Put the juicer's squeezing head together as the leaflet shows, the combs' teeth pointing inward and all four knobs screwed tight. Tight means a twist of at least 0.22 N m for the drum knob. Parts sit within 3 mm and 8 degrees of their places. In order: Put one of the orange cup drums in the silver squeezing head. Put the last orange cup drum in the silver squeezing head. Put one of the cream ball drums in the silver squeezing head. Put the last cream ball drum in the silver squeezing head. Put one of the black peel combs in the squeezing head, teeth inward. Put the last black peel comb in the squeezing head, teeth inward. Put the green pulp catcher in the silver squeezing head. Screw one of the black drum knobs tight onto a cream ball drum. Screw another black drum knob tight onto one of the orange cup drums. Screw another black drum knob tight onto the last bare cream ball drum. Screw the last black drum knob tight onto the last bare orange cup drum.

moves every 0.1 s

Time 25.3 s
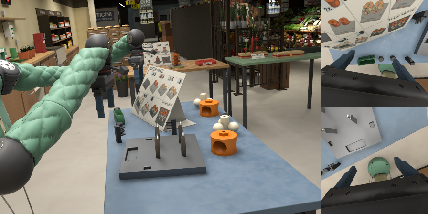C516 R448575512500600499487499401110e410568401 L468579650499600500487500401110e375574718

R499499499 L499498499
R499498499 L499497499
R498494499e502497503 L498494499e505499497
R498489499e501492502 L498489499e504494497
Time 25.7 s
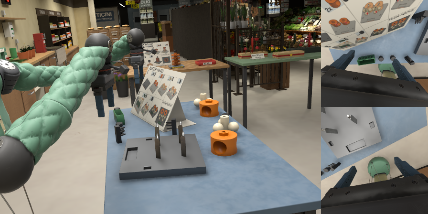C516 R448574512500600499487499401110e410567401 L468577650499600500487500401110e375574719

R498484499e501488502 L498483499e505489496
R498481499e501484503 L499480499e505485496
R499478499e502481503 L499477499e505482496
R499474499e502478503 L499473499e506481496
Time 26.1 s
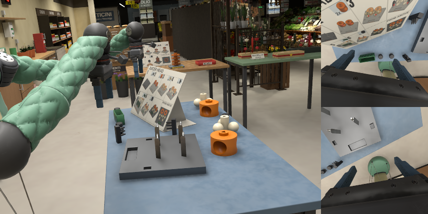C516 R448565512500600499487499401110e410559401 L468568650499600500487500401110e375566718

R499470499e503476504 L498469499e507480496
R499472499e503478504 L498472499e507482496
R498478499e502482503 L499478499e506485496
R498480499e502483503 L499480499e505485496
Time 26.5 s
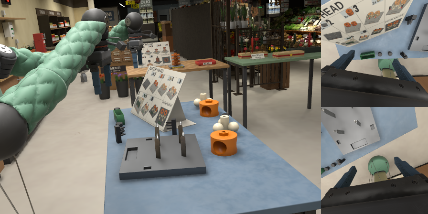C516 R448555512500600499487499401110e410549401 L468558650499600500487500401110e376556718

R499479499e502482503 L499478499e505484496
R499477500e502480503 L498476500e505482497
R498480499e502483503 L498480499e504484497
R498480499e502484503 L498480499e505485496
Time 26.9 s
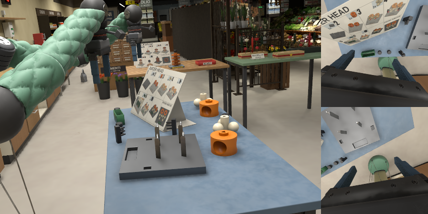C516 R448546512500600499487499401110e410540401 L468549650499600500487500401110e375547718

R499477499e502481503 L499477499e506484496
R499477499e502481503 L499477499e506483496
R498481499e501483503 L498480499e505485496
R498478499e502481503 L498477499e506483496
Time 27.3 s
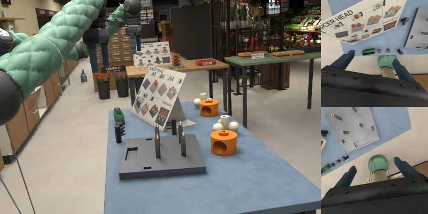C516 R448538512500600499487499401110e410531401 L468541650499600500487500401110e375539718

R499478499e502481503 L499477499e506483496
R499479499e502482503 L499478499e506484496
R498479499e502482503 L498478499e506484496
R498480499e502483503 L498480499e505485496
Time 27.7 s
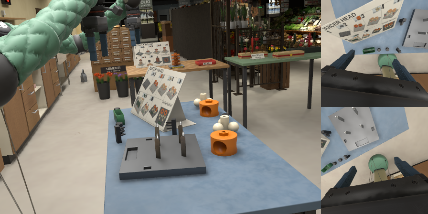C516 R448528512500600499487499401110e410522401 L468531650499600500487500401110e375529718

R498478499e502482503 L499478499e506484496
R498479499e502482503 L499478499e506484496
R499479499e502483503 L498479499e506485496
R499480499e502483504 L498479499e506486496
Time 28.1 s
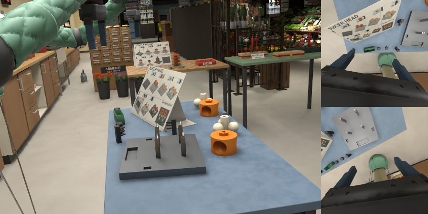C516 R448519512500600499487499401110e410513401 L468522650499600500487500401110e375521718

R498480499e502483503 L498479499e506485496
R498481499e502484503 L498481499e505486496
R498485499e501486503 L499485499e504486497
R498490499e501491503 L499490499e504491497
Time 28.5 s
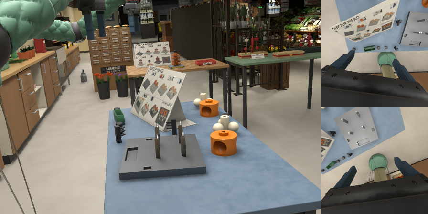C516 R448512512500600499487499401110e410506401 L468516650499600500487500401110e375512719

L498494499
R499498499
hold
hold
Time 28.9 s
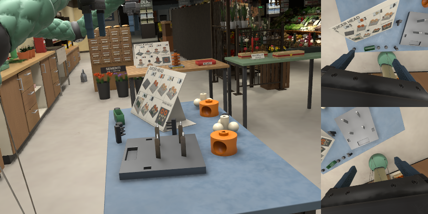C516 R448512512500600499487499401110e410505401 L468515650499600500487500401110e375511719

hold
hold
B502502500
B508506500
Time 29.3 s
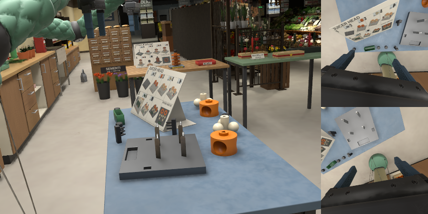C516 R448512512500600499487499401110e410505401 L468515650500600500487500401110e375511719

L500499500 B514512500
B518516500
B523520499
B527523499
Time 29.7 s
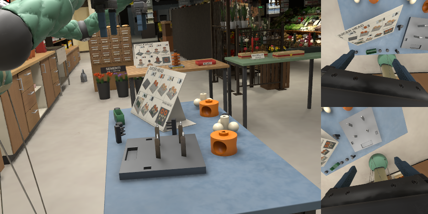C516 R457512518500600499487499401110e419505408 L477515656499600500487500401110e384511724

B528523500
B527523500
B526523500
B523520500
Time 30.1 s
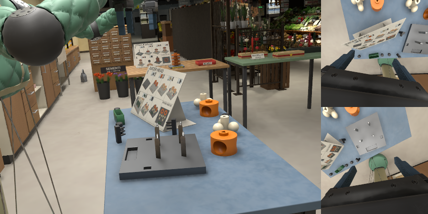C516 R471512526500600499487499401110e431505415 L491515664499600500487500401110e397511733

B519516500
B514512500
B508507500
hold
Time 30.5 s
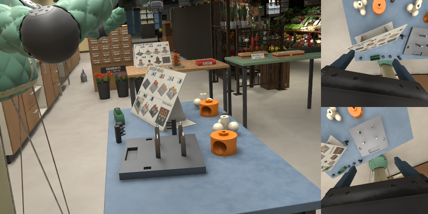C516 R478512531500600499487499401110e438504419 L498515669499600500487500401110e404511738

hold
hold
hold
hold
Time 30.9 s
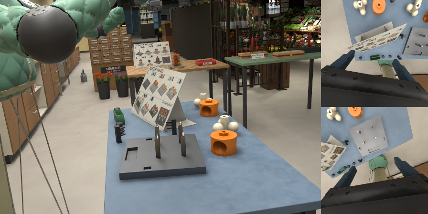C516 R477512530500600499487499401110e438504420 L497515669500600500487500401110e404511738

R501500500 L501500500
R499499499 Le505496498
L497497498e502488501
Le501486502
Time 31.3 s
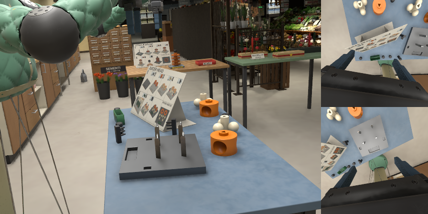C516 R477512531500600499487499401110e438504420 L497515669499600500487500401110e403507739

Le502486501
Le503488500
Le501489501
Le504490499
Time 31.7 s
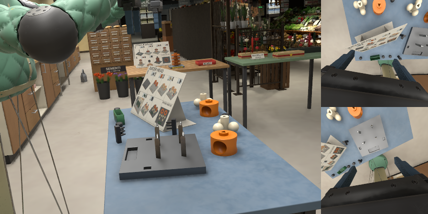C516 R477512530500600499487499401110e438504420 L497515669499600500487500401110e401500741

Le504490499
Le502491500
Le502490500
Le505491498
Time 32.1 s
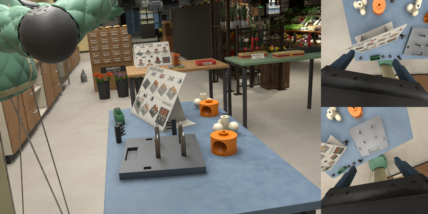C516 R477512530500600499487499401110e438504420 L497515669499600500487500401110e399495742

Le505491498
Le505491498
Le505491498
hold
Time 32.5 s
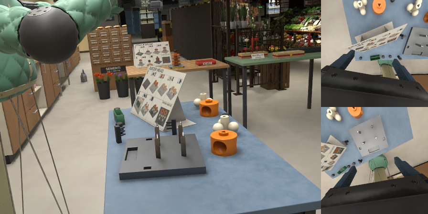C516 R477512530500600499487499401110e438505420 L497515669499600500487500401110e398490743

Le505492499
Le504490499
Re502500503 Le504491498
Le505492497
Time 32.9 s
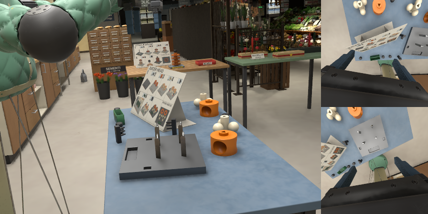C516 R477512530500600499487499401110e438504420 L497515669499600500487500401110e397486743

Le505493497
Le505490497
hold
Le505492497
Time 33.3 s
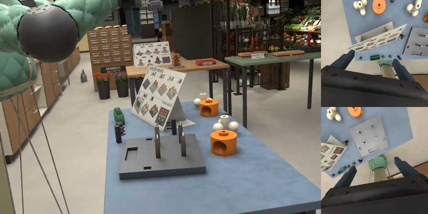C516 R477512530500600499487499401110e438504420 L497515669499600500487500401110e397482743

Le505490497
Le505490497
Le505490497
hold
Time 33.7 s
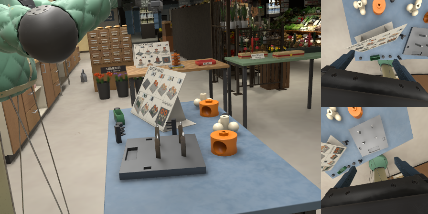C516 R477512530500600499487499401110e438504420 L497515669499600500487500401110e396478743

Le505490497
hold
Le505490497
Le504487497
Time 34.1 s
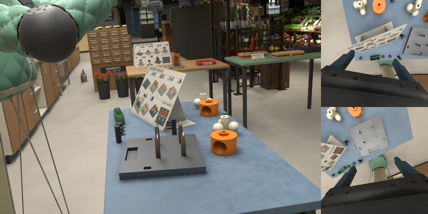C516 R477512530500600499487499401110e438504420 L497515669499600500487500401110e395474743

Le505486496
Le506489496
Le506489496
Le505486496
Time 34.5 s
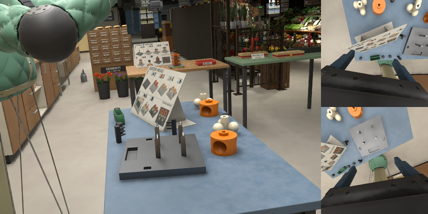C516 R477512530500600499487499401110e438504420 L497515669499600500487500401110e394470743

Le506486495
Le506486495
hold
hold
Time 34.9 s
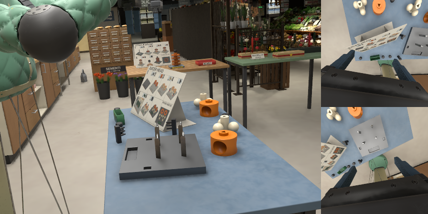C516 R477512530500600499487499401110e438504420 L497515669499600500487500401110e394466743

hold
L506509499500500500460
L514521499500500500460e519493490
L521532499500500499460e523493488
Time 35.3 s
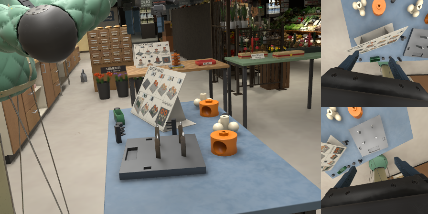C516 R477512530500600499487499401110e438504420 L500520669499600500487500401087e396465742

L525537499500500499475e526496487
L526542499e531499484
L526542498e533499482
L528542498e535500480
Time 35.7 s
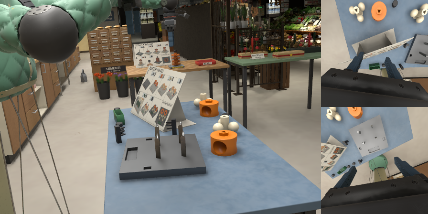C516 R477512530500600499487499401110e438504420 L514541669499600500487500401062e406464737

L528539499e537501478
L528540498
L527540498
L527541497
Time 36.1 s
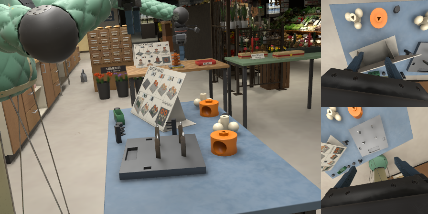C516 R477512530500600499487499401110e438504420 L527559669499600500487500401062e418466730

L528540497e539510472
L528541497e540512470
L526540497e537516471
L525540497e535520471
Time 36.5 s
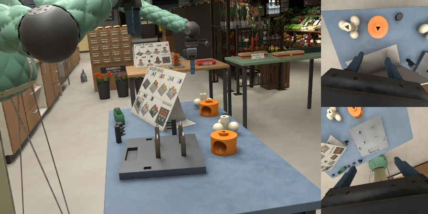C516 R477512530500600499487499401110e438504420 L540578668499600500487499401062e432471721

L526540497e536522468
L526539498
L526538498
L523533498e527536472
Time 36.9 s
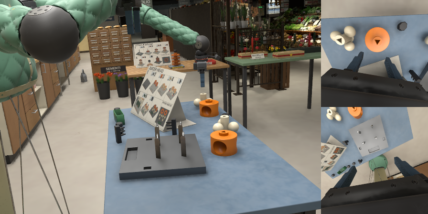C516 R477512530500600499487499401110e438504420 L552596668499600500487500401062e444480710

Re502501503 L518526498e521535476
L511519499
L507511499
L504503498
